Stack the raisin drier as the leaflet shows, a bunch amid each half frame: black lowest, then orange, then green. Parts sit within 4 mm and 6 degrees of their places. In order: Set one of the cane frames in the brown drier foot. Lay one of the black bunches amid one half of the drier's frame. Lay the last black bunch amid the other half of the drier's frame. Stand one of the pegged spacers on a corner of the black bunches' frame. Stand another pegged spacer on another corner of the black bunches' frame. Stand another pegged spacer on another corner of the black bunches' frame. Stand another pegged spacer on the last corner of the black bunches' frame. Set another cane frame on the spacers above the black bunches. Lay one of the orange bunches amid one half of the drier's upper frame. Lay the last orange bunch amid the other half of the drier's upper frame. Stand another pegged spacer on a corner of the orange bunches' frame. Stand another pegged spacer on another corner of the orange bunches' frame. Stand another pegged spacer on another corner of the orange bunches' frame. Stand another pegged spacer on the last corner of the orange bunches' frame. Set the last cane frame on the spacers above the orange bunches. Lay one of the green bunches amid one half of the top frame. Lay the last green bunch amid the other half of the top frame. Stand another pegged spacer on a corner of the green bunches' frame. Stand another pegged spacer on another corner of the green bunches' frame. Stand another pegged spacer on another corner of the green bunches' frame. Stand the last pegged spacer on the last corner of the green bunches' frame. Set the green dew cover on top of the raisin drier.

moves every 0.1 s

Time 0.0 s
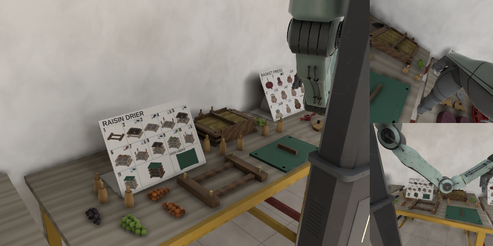C524 R644628631501600500451500587115t519487648i527625649m505626650r484626645e624607542

hold
hold
Ri501500500m501500500r500488501
Ri502500500m502500500r500451492
Ri503500500m502500500r502430465
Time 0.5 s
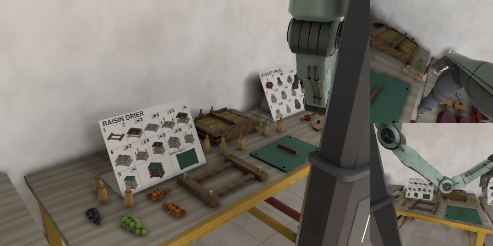C524 R644628631501600500451500587115t519487648i529625649m507626650r483590642e624607542

Rm502500500r503442438
Rr503474446
hold
Rr500500492
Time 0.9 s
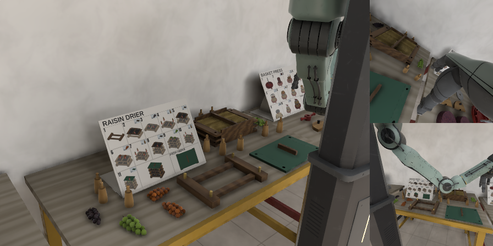C524 R644628631501600500451500587115t519487647i530625649m508626650r486548581e624607542

Ri500499500
R495502501500502500500t500504501i500494501m500496500
R486505503500506500500t500507501i500491501m500493500
R476508506500511500500t500510501i500489500m500490500
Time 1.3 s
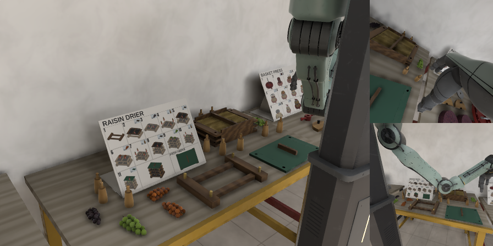C524 R640629632501600500457500590107t520493649i530617650m508620650r486548580e622609541

R468511508500514500500t500510500i500490500m500490500
R463513510500516500500t500510500i500490500m500489500
R460514512500518499500t500510500i500490500m500489500
R459514512500518499500t500510500i500489500m500489500
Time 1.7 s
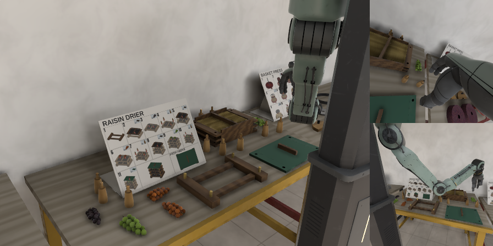C524 R623635638501600499481501598080t520506649i530603650m508606650r486548580e610616539

R458513510501518500500t500511500i500490500m500490500
R458512509501518500500t500511500i500490500m500490500
R459513509500517500500t500510500i500489500m500489500
R459514509500517500500t500510500i500489500m500489500
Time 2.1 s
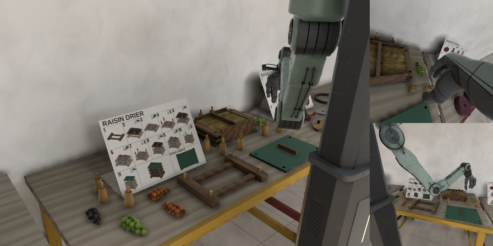C524 R605641642501600499508501600053t520519649i530589650m508592650r486548580e597621536

R458515509500518499500t500509500i500489500m500489500
R458514509501518499500t500509500i500495500m500489500
R459513509501517500500t500509500i500496500m500495500
R460514509500517500500t500503500m500496500
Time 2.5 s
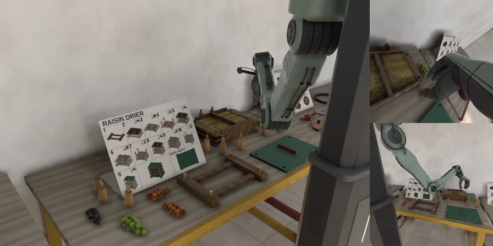C524 R586647647501600499535501594032t520530649i530581650m508581650r486548580e585622536

R461514511500518500500t500504500
R460514511500518500500t500503499i500497499m500497499r500500499
R459513511500518500500t500508498i500495499m500496499r500500497
R459513511501518499500t500501500i500499500m500499500r500500499
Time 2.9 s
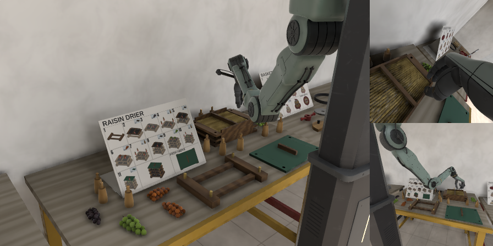C524 R569653652501600499560501580023t520535648i530577649m508577649r487548578e574617542

R460515510501517499500i500502501m500502501r500500501
R463516508500516500500
R469516508500514500500
R476515507500510500500
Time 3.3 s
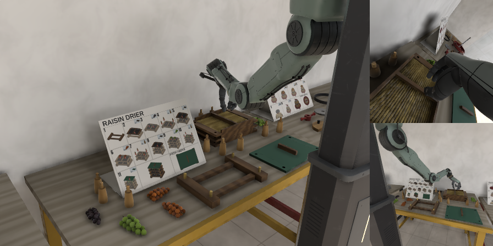C524 R554661656501600498576500565027t520533649i530579650m508580650r486548580e562607550

R487513503
R496509501501501501500
R500504500
hold
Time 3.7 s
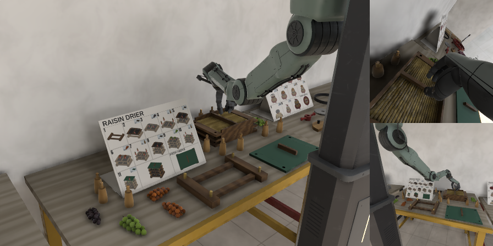C524 R552664657500600499578500563027t520533649i530579650m508580650r486548580e560604552

R500500500500500500500
hold
R500500500
R500503500
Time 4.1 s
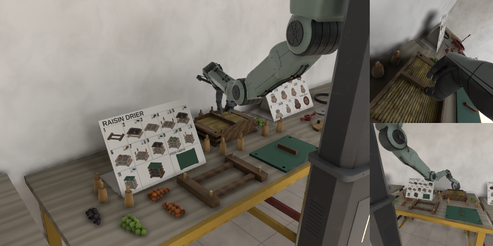C524 R552664657501600499578500563027t520533649i530579650m508580650r486548580e560604552

R500510501
R500515502
R500517501
R500516500
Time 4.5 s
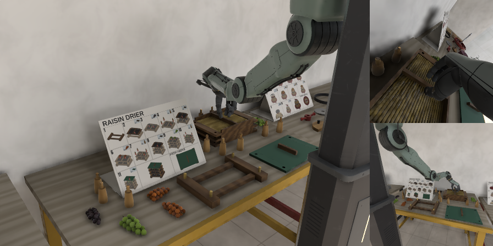C524 R552671657501600499578500563027t520533649i530579650m508580650r486548580e560602553

R500512500
R500508500
R500505500
R500503500
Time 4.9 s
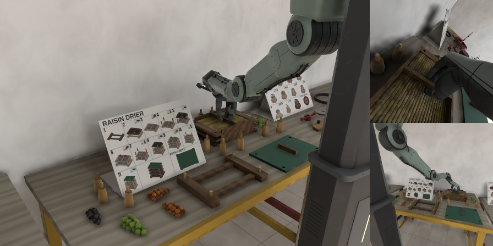C524 R552674657501600499578500563027t520533649i530579650m508580650r486548580e559601554

hold
hold
Rt500501500i500497500m500498500
Rt500505500i500494500m500495500
Ri500493500m500494500
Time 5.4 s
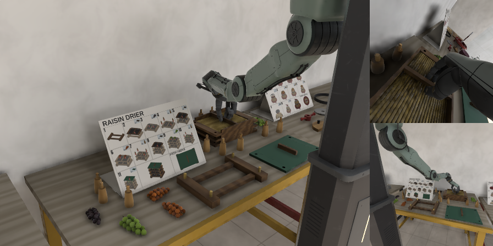C524 R552674657501600499578500563021t520536649i530575651m508577650r486548580e559601554

Rt500505500i500493499m500494499
Rt500504500i500493499m500494499
Rt500504500i500494500m500495500
Rt500504500i501500500m500496500
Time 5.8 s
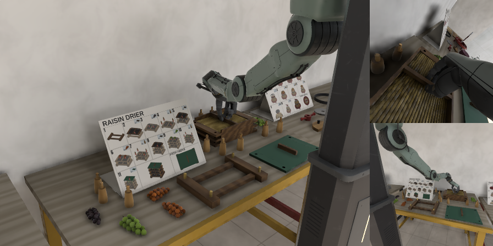C524 R552674657501600499578500563010t520540649i531569651m508570650r486548580e559601554

Rt499500500i500501500m500496500
Rt500502499i500497499m500499499
Rt501509497i499493498m500496498r500500498
Rt501516495i498490497m500494497r500500496
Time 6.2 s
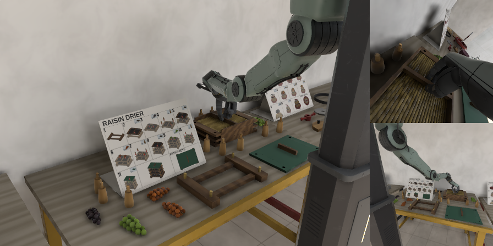C524 R552674657501600499578500563008t520541648i531568650m508569649r486548579e559601554

Rt502518494i498490497m499492497
Rr500500496
Rr500500497
Rr500500497
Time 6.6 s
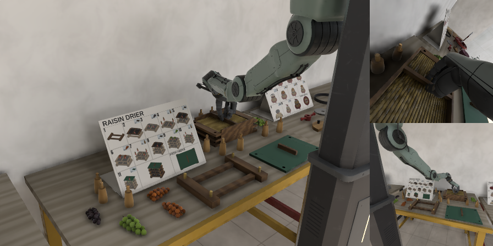C524 R552674657501600499578500563007t520542648i531567650m507568650r487548574e559601554

Rr500501497
hold
Rr500501497
R500497499e500498499
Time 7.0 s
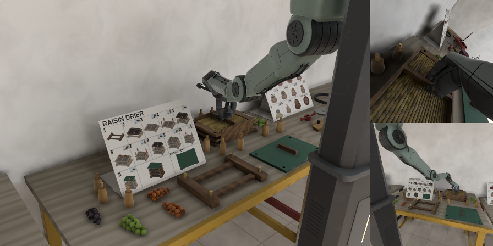C524 R552674657501600499578500563007t520542648i531567650m507568650r486549570e559601554

R500490499r500501497e500491499
R500482500e500482500
R500475501e500478500
R500471500m500493496r500502499e500480499
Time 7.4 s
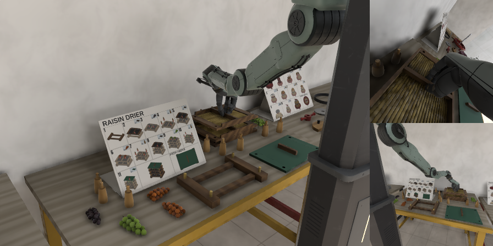C524 R552666657500600499578500563007t520542648i531567650m507568650r486550568e559595554

R500474500e500481499
R500480500e500480500
R500481500e500480500
R500479500e500480500
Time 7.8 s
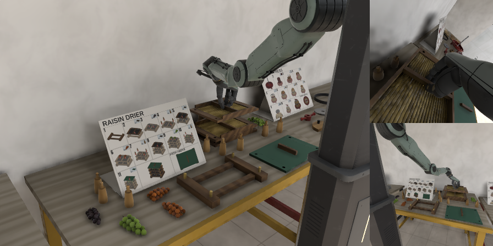C524 R552656657501600499578500563007t520542648i531567650m508568649r486552567e560587554

R500479500e500480500
R500480500e500481500
R500481500e500481500
R500485500e500480500
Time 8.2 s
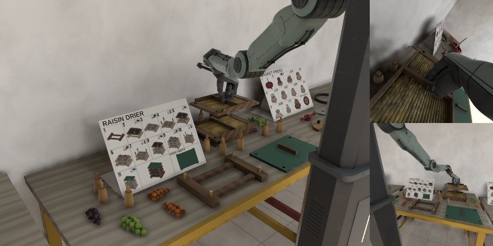C524 R552648658500600499578500563007t520542648i531567650m508568649r486552567e559578554

R500492500e499484501
Re500493500
hold
hold
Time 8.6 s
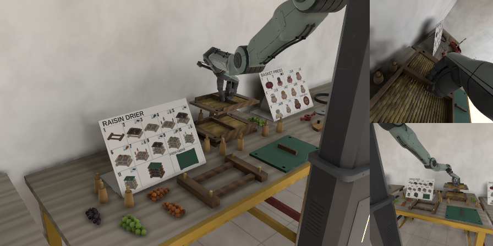C524 R552647657501600499578500563007t520542648i531567650m508568649r486552567e559574554

hold
R503501489
R507503477
R511506468
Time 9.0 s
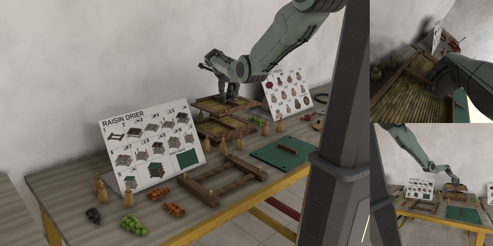C524 R554648651500600499578500563007t520542648i531567650m508568649r486552567e561581548

R513505465
R515507463
R517508459
R520509454
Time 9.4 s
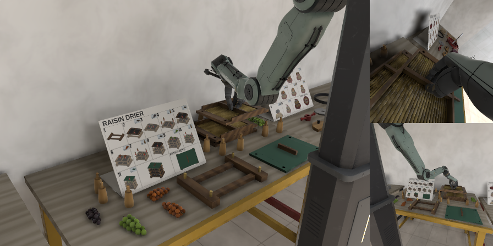C524 R560651634500600499578500563007t520542648i531567650m508568649r486552567e567596531

R521509451i498490496
R521508449
R516508447
R510508447
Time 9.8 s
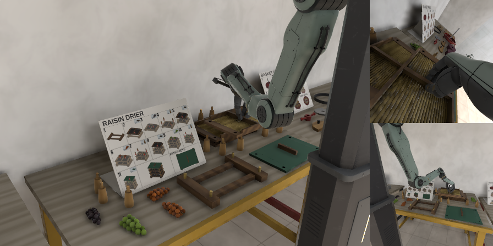C524 R568655611500600500578500563007t520542648i531567650m508568649r486552567e575607509

R504509447
R498510446
R492510446499501500500
R486509447
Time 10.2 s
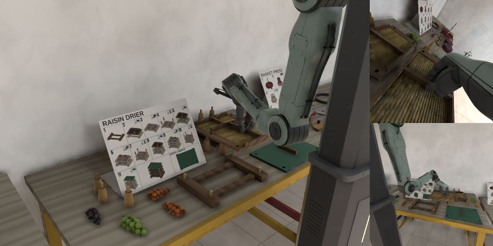C524 R566659588500600500578500562007t520542648i531567650m508568649r486552567e581612488

R479509450
R473509452
R470509454
R468510455
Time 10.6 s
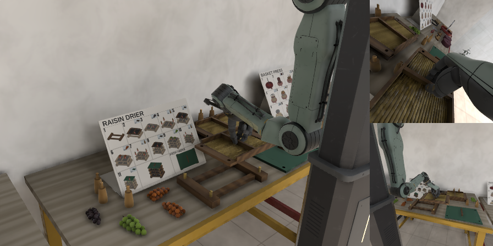C524 R554662567501600500578499562007t520542648i531567650m508568649r486552567e587613476

R469510454
R471510453499501500500
R473511458
R476513464
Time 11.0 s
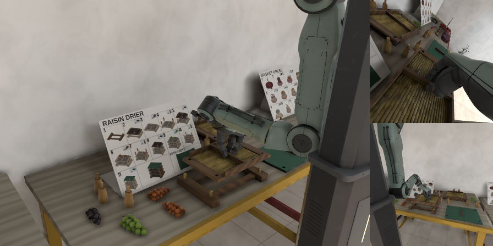C524 R542667548502600501579498561007t520542648i531567650m508568649r486552567e591612474

R483513476
R490512486
R495509494
R499506498
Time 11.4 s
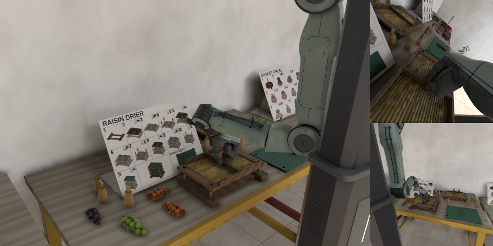C524 R538672542501600500579499561007t520542648i531567650m508568649r486552567e591612474

R500503500
hold
hold
hold
R501501500
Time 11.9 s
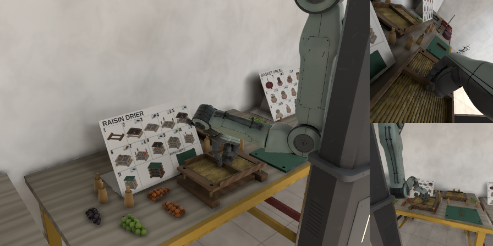C524 R538672542501600499579500561007t520542648i531567650m508568649r486552567e591612474

R502502500501502499500
R502504499502503499500
R501504499
R501505500
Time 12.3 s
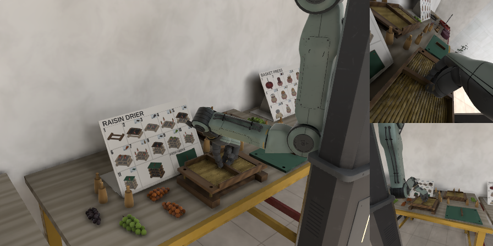C524 R539674542502600501581498559007t520542648i531567650m508568649r486552567e591612475

R500505500
R500505500
R500504500
R500505500
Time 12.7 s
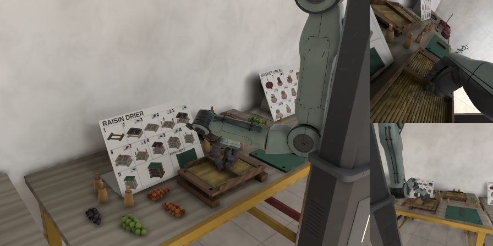C524 R539676542502600501580498559007t520542648i531567650m508568649r486552567e591612475

R500505500t503516495i498489496m500493497
R500505499
R500504499
R500505500
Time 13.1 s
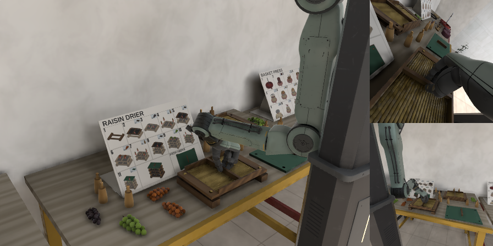C524 R539679542502600501581498559007t520542648i531567650m509568649r486552567e591612475

R500505500
R500505500
hold
hold
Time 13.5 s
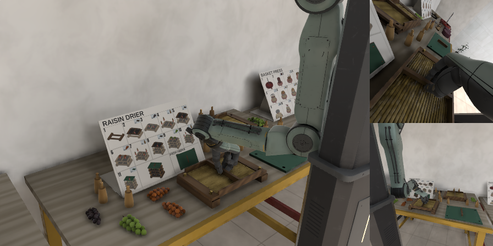C524 R539681542502600501581498559007t520542648i531567650m509568649r486552567e591612475

hold
Rt502509498i498494498m499496499
Rt500501500i500499500m500499500
Rt500499500i500501500m500501500
hold
Rt500500499i500501500m500501500
Rt500499500i500501500m500501500
Rt500496500i500505500m500505500
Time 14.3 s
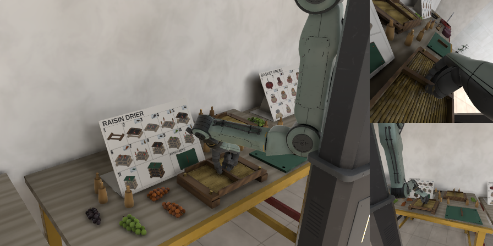C524 R539681542502600501581498559012t520539648i532569650m509570650r486552567e591612475

R500498500t500491500i500511499m500509500r500498505
R499489499500499500500i500511500m500509500r500496508
R496480498500497500500t500496500i499507500r500497508
R488479494500491500500r500499506
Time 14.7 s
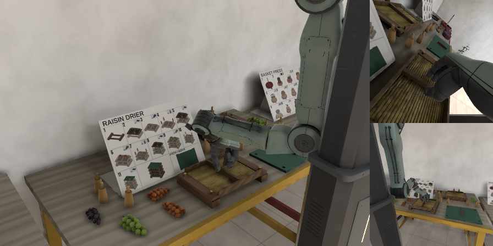C524 R537675541502600501578498562030t520531648i531581650m509580650r487548576e591612475

R480482491500485499500r500500504
R476487489500482499500r500500503
R475492488499481500500
R475495488499481501500r500500501
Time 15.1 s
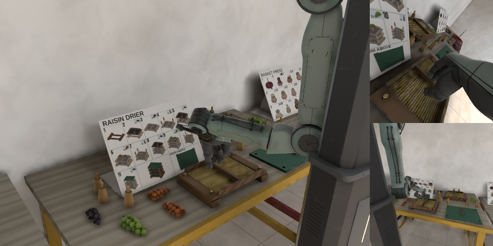C524 R527670536502600501558498581030t520531648i530581650m509580650r487548579e593612475

R475495488499481501500
R476496488499481500500
R475497488499481500500
R475497488499481501500
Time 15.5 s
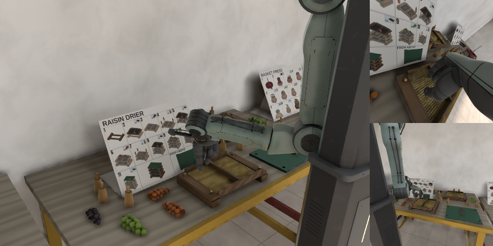C524 R516668530503600501532498595030t520531648i530581650m509580650r486548579e594612476

R475497488500481501500
R475498488500481501500
R474499488499481500500
R475499488499481500500
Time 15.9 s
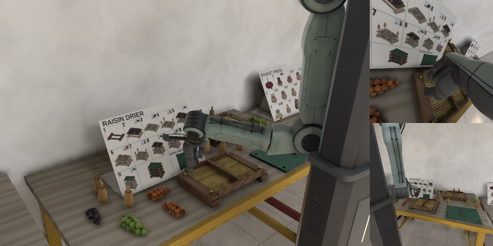C524 R504667525503600501504498600030t520531648i530581650m509580650r486548579e593612477

R476499487499481500500
R476499488499481501500
R476499489499481501500
R476498488499481500500
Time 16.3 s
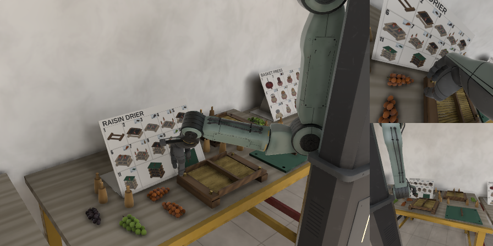C524 R494667519503600501474499597030t520531648i530581650m509580650r486548579e592612477

R475497488500481500500
R475498487500481500500
R475499487499482500500
R474499488499482501500
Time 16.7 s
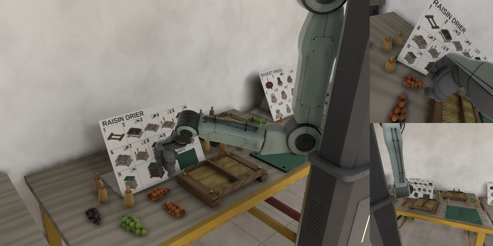C524 R483666513503600502448500585030t520531648i530581650m509580650r486548579e588612478

R474499489499481501500
R475499488499481500500
R475499488500481500500
R476499488500481500500
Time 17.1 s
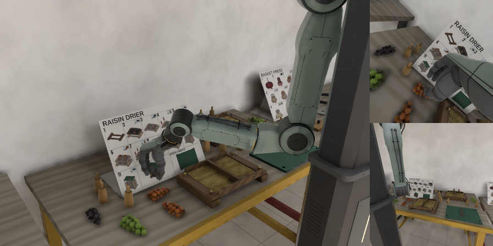C524 R472666507503600503425500567030t520531648i530581650m509580650r486548579e583613479

R475498488499481500500
R475498488499481500500
R475499488500481500500
R475499488500482500500
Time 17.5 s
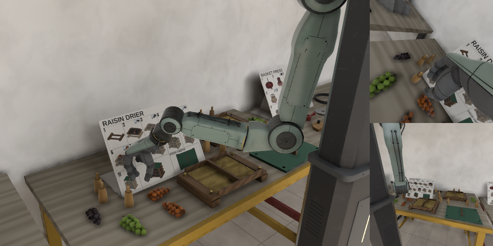C524 R461665502503600504409501542030t520531648i530581650m509580650r486548579e576612480

R474498488499482501500
R475498488499481500500
R476498489499481500500
R475498489499481500500
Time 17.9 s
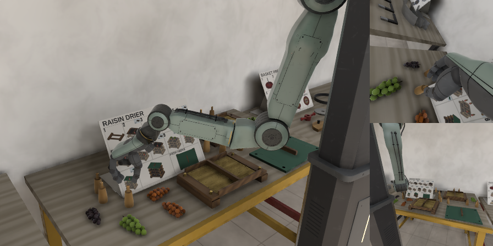C524 R451664497502600504401502515030t520531648i530581650m509580650r486548579e566611482

R475499489500481500500
R475499488500481500500
R475500488500482500500
R475501488500482500500
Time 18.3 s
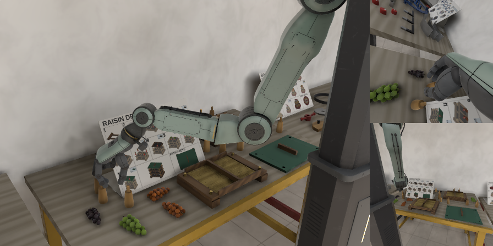C524 R440664492502600506401502486030t520531648i530581650m509580650r486548579e554607484

R475502488499481500500
R476502488499481500500
R476503489500481500500
R477507490500482500500
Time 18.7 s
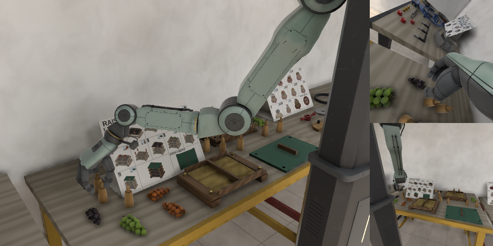C524 R429666487500600506409503458030t520531648i530581650m509580650r486548579e539601487

R480511491500485500500
R487513493499490501500
R494513495499495501500
R498508498
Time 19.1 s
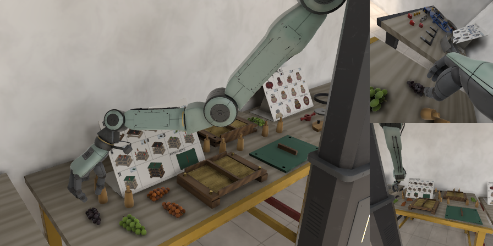C524 R424671484500600506416503446030t520531648i530581650m509580650r486548579e528595489

hold
R500500500500500500500
hold
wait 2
Rt500495501i500507501m499496497
